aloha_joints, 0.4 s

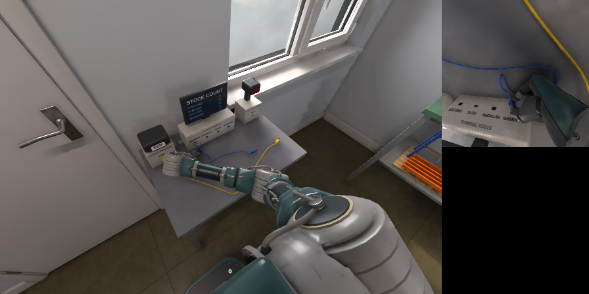R joints 29 24 -50 87 -8 -89 -91, 583 -221 41, 68 -72 -14, -9 11 -99, 0, tips 14 36 124, 16 54 125, 6 45 63, -10 43 56, -22 42 51. Torso joints 719. Base. Head -33 52. Camera 117 -44 673, 52 -33 -79, -55 -84 0
[0.503, 0.418, -0.867, 1.526, -0.147, -1.556, -1.582, 0.00, 0.014, 0.036, 0.124, 0.016, 0.054, 0.125, 0.006, 0.045, 0.063, -0.010, 0.043, 0.056, -0.022, 0.042, 0.051, 0.719, 0.000, 0.000, 0.000, -0.577, 0.906]

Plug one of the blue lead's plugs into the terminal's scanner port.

[0.507, 0.419, -0.869, 1.519, -0.143, -1.552, -1.591, 0.00, 0.018, 0.048, 0.120, 0.018, 0.041, 0.120, 0.006, 0.045, 0.063, -0.010, 0.043, 0.056, -0.021, 0.041, 0.051, 0.719, 0.000, 0.000, 0.001, -0.576, 0.906]
